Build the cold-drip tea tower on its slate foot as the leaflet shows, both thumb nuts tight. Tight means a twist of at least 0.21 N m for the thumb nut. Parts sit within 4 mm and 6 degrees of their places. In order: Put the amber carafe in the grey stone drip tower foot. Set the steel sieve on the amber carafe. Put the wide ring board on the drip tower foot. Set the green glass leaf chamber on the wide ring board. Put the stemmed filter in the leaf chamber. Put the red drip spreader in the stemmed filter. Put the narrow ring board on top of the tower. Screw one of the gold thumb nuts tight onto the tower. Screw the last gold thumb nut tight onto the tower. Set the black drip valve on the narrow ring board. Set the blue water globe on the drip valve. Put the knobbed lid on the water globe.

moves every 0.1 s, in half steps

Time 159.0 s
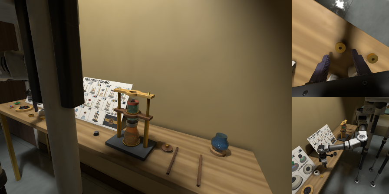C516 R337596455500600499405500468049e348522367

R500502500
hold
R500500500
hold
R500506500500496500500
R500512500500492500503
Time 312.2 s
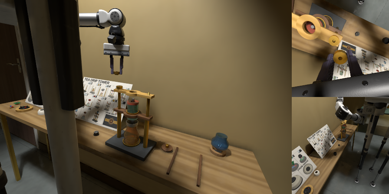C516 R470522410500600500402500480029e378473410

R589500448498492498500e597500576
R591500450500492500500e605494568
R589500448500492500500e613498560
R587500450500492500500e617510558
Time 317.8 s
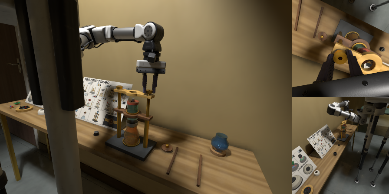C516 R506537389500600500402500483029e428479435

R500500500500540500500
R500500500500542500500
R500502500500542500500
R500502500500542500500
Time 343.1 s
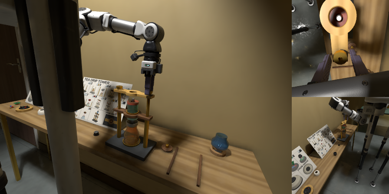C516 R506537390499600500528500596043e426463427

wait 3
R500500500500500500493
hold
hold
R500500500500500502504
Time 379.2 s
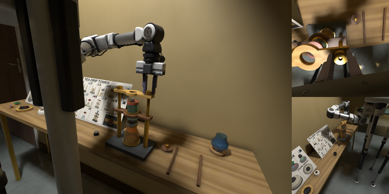C516 R507538389500600502590501457028e432489438

R500500500500584500500
R500500500500584500500
R500500500500584500500
R500500500500584500500
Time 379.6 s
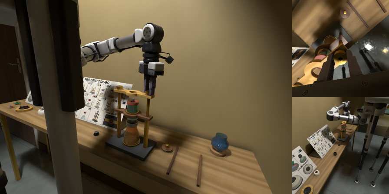C516 R507538389501600501550500414028e434497439

R500500500500584500500
R500500500500584500500
R500500500500582500500
R500500500500582500500
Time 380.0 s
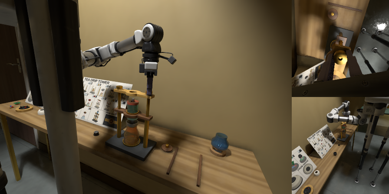C516 R507538389502600500494500400028e436503440

R500500500500566500500
R500500500500534500500
R500500500500510500500
hold
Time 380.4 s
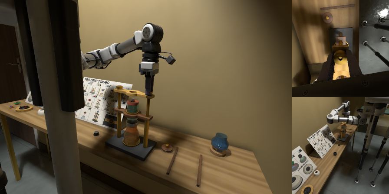C516 R507538389502600500471500404028e437506440

hold
R500500500500500500515
hold
hold
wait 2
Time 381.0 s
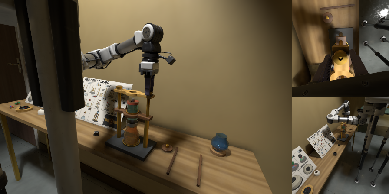C516 R507538389502600500471500404043e437506440

hold
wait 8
R500500500500486500500
R500500500500462500500
R500500500500442500500
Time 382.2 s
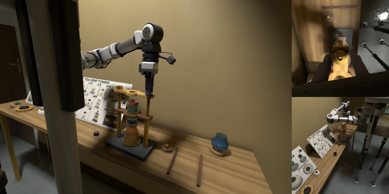C516 R507538389502600500482500402043e436505440

R500500500500436500500
R500500502500434500500
R500500500500434500500
R500500500500436500500
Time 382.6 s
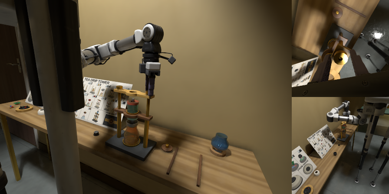C516 R507538389501600501529501404043e435500440

R498500500500436500500
R500500500500436500500
R500498500500436500500
R500498500500436500500
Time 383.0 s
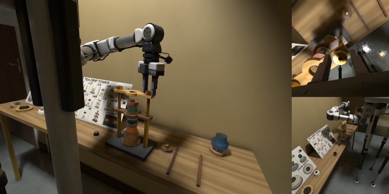C516 R507538389501600502568501427043e433494439

R498500502500434500500
R500500500500434500500
R500500500500436500500
R500500500500436500500
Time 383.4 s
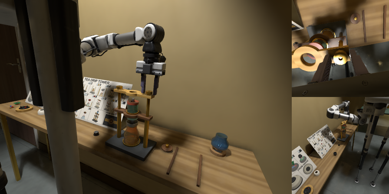C516 R507538389500600502594501466043e432489438

R500500500500436500500
R500500498500436500500
R500500500500436498500
R500500500500434498500
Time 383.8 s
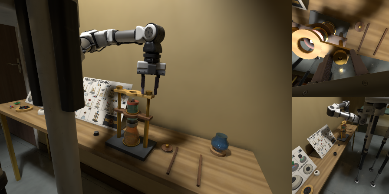C516 R507538390499600502599501511043e431483436

R500500500500434500500
R500500498500436500500
R500500500500436500500
R500500500500436500500
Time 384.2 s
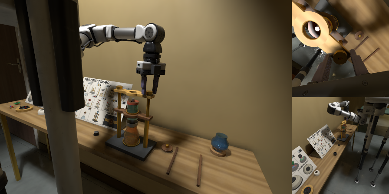C516 R507538390499600501584500555043e429477434

R500500500498436500500
R500500500500436500500
R498500500500434500500
R498498500500434500500
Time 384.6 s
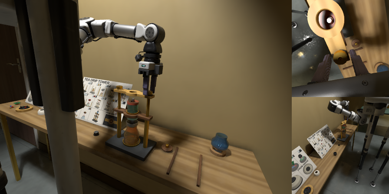C516 R506538390498600500550501587043e428470431

R500500500500450498500
R500500500500474500500
hold
R500500500500500500500
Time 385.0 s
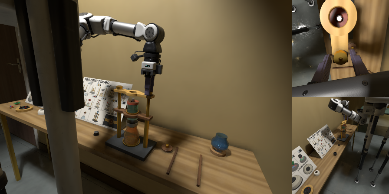C516 R506538390498600500528501596043e427467429

hold
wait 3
R500500500500500500493
hold
hold
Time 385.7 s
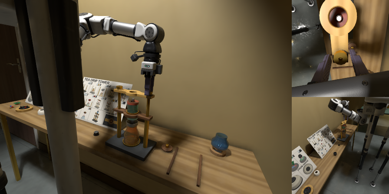C516 R506538390498600500529501596039e427467429

R500500500500500500493
R500500500500500500493
R500500500500500500493
R500500500500500500493
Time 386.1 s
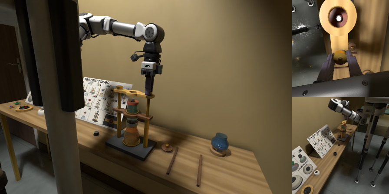C516 R506538390498600500529500596028e427467429

hold
R500500498500500500493
R500500498500500500504
hold
R500500500
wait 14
R500500500500518500500
R500500500500550500500
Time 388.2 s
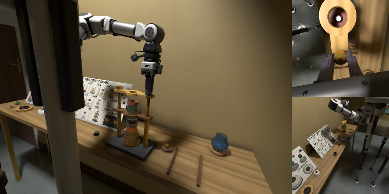C516 R506538390498600500530500596028e427468430

R500500500500574500500
R500500500500584500500
R502500500500584500500
R502500500500584500500
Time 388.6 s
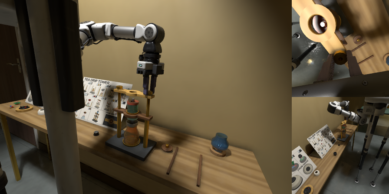C516 R507538390499600501578500563028e429476433

R500500500500584500500
R500500500500584500500
R500500500500582500500
R500500500500582500500
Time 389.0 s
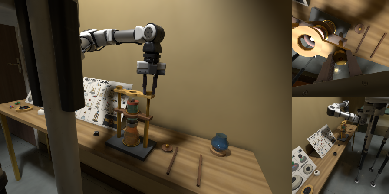C516 R507538390499600502600500508028e430484436

R500500500500584500500
R500500500500584500500
R500500500500584500500
R500500500500584500500
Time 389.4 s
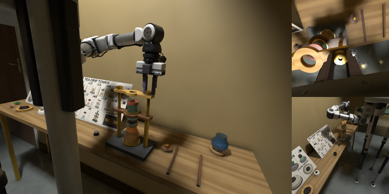C516 R507538389501600502587500450028e432491438

R500500500500584500500
R500500500500584500500
R500500500500584500500
R500500500500582500500
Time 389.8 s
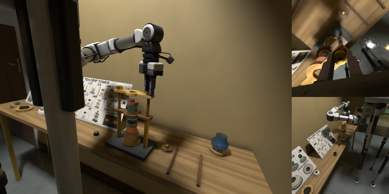C516 R507538389502600501544500410028e434499440

R500500500500582500500
R500500500500584500500
R500500500500584500500
R500500500500566500500
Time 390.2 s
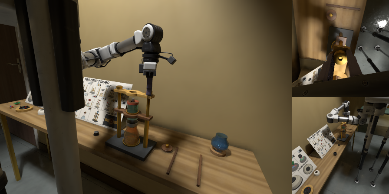C516 R507538389502600500486500401028e436505440

R500500500500534500500
hold
hold
R500500500500500500515
hold
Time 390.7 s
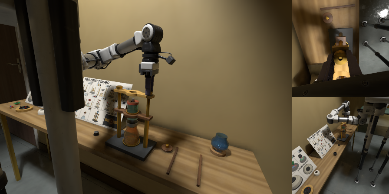C516 R507538389502600500471500404028e436507440

hold
hold
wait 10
R500500500500500500493
hold
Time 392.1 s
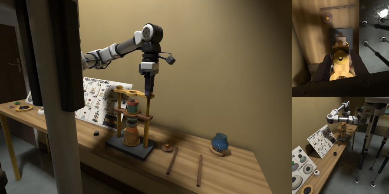C516 R507538389502600500471500404043e436507440

hold
hold
R500500500500500500493
hold
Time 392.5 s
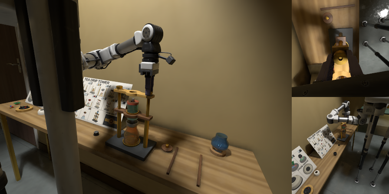C516 R507538389502600500471500404029e436507440

R500500500500500500493
hold
R500500500500500500493
R500500500500500500504
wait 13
R500500500500500500515
hold
hold
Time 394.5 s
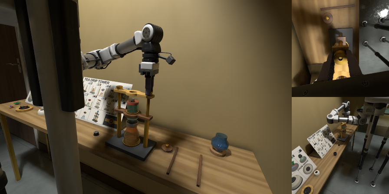C516 R507538389502600500471500404028e436507440

hold
hold
hold
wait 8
R500500500500486500500
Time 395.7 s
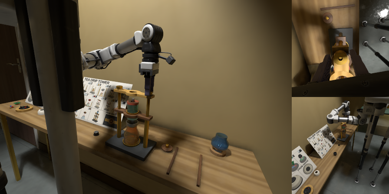C516 R507538389502600500471500404043e436507440

R500500500500462500500
R500500500500442500500
R500500500498436500500
R500500500498436500500
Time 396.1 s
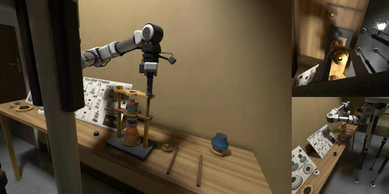C516 R507538389502600500505500400043e435503440

R500500500498436500500
R500500500500434500500
R500500500500434500500
R500500500500436500500
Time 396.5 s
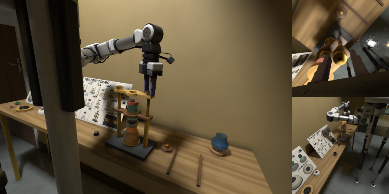C516 R507538389502600501550500413043e434498440

R500500500498436500500
R500498500498436498500
R500498500498436498500
R500500500500436500500
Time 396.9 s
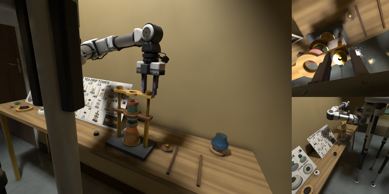C516 R507538389502600500583498445043e431493439

R500502500498434500500
R500500500498434500500
R500500502498436500500
R500500502500436500500
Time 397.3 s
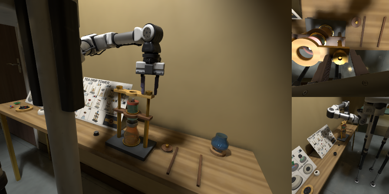C516 R507538389502600500599498488043e430487437

R500500500500436500500
R500498498500436500500
R500500500498434500500
R500500500498434500500
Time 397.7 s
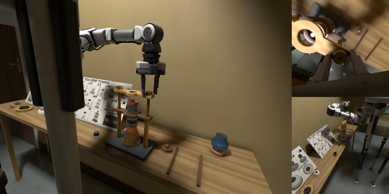C516 R507538390501600501594499534043e429481435

R500500500498436500500
R500500500500436500500
R500500500500436498500
R500500500500436498500
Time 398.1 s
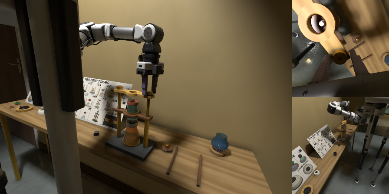C516 R507538390501600501569498573043e427475433

R500500500498436500500
R500500500498434500500
R500500500498448500500
R500498500500474500500
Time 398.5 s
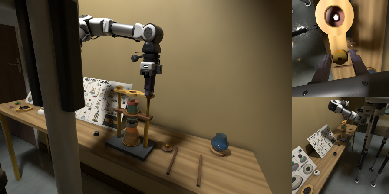C516 R507538390501600500532499595043e426469430

hold
R500500500
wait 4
R500500500500500500493
hold
hold
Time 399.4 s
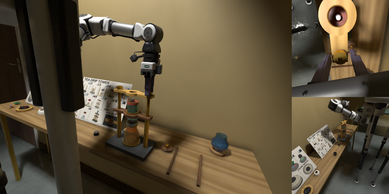C516 R507538390501600501529499596042e426468430

R500500500500500500504
R500500500500500500493
hold
hold
R500500500500500500504
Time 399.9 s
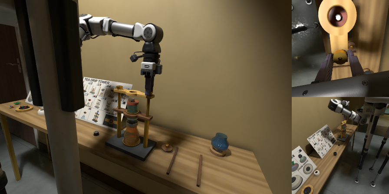C516 R507538390501600501529499596029e426468430

R500500500500500500504
R500500500500500500504
hold
R500500500500500500504
hold
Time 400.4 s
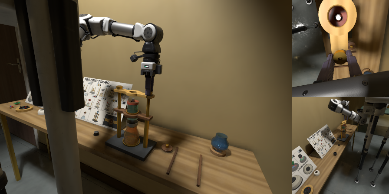C516 R507538390501600501529499596028e426468430

R500500500500500500504
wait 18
R500500500500508500500
R500500500500520500500
R500500500500528500500
R500500500500532500500
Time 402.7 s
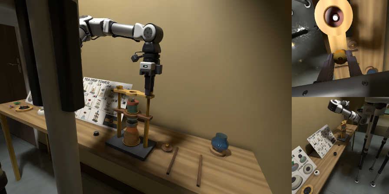C516 R507538390501600500540499592028e426470431

R500500500500532500500
R500500500500532500500
R500500500502532500500
R500500500502532500500
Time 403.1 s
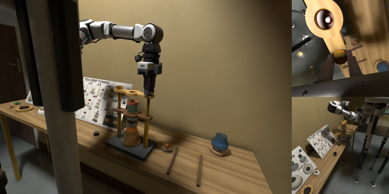C516 R507538390501600500560499580028e427474432

R500500500500532500500
R500500500500534500500
R500500500500534500500
R500500500500532500500
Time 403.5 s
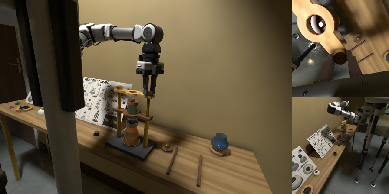C516 R507538390501600500577499564028e428477434

R500500500502532500500
R500500500502532500500
R500500500500532500500
R500500500500532500500
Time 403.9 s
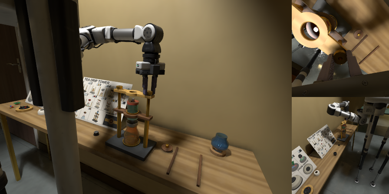C516 R507538389501600501590499544028e428480435

R500500500500532500500
R500500500500532500500
R500500500500526498500
hold
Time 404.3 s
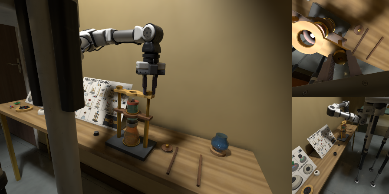C516 R507538389501600500597499524028e429483436

hold
hold
R500500500502516500500
R500500500502546500500
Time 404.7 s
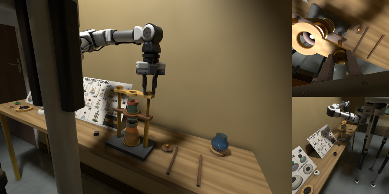C516 R507538389501600501598498519028e429483436

R500500500502570500500
R500500500500578500500
R500500500500578500500
R500500500502580500500
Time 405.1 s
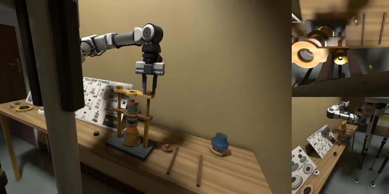C516 R507538389501600500595499469029e431490438

R500500500502570498504
R500500500500548498500
R500500500500532500500
R500500500500526500500
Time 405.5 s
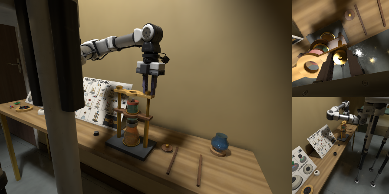C516 R507538389502600500576499435030e432494439

R500500500500526500500
R500500500500526500500
R500500500500526500500
R500500500500526500504
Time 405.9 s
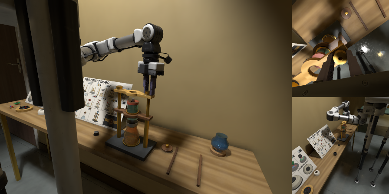C516 R507538389502600500563499422028e433497439

R500500500500526500500
R500500500502536498500
R500500500502558498500
R500502500500574500500
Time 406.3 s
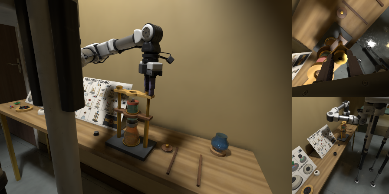C516 R507538389502600501539500408030e434499440

R500502500500568502504
R500502500500548500500
R500500500500532500500
R500500500500526500500
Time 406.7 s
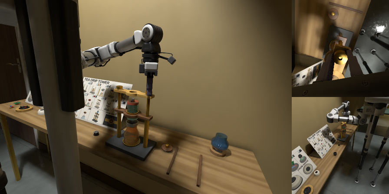C516 R507538389502600500503500400029e435504440

R500500500500526500500
R500500500500526500500
R500500500500526500504
R502500500500524500500
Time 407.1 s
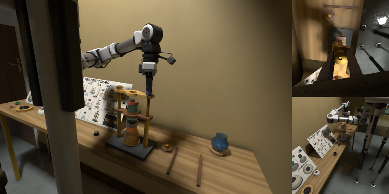C516 R507538389502600500484500401028e436505440

R500500500502526500500
R500500500502522500500
hold
hold
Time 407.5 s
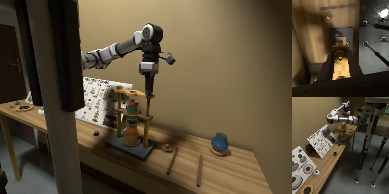C516 R507538389502600500471501404029e437506440

hold
hold
hold
R500500500500500500515
R500500500500500500514
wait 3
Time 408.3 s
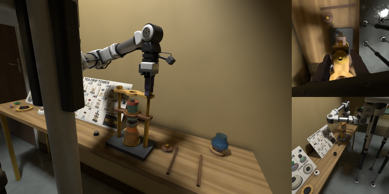C516 R507538389502600500471501404044e437506440

hold
hold
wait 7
R500500500500486500500
R500500500500462500500
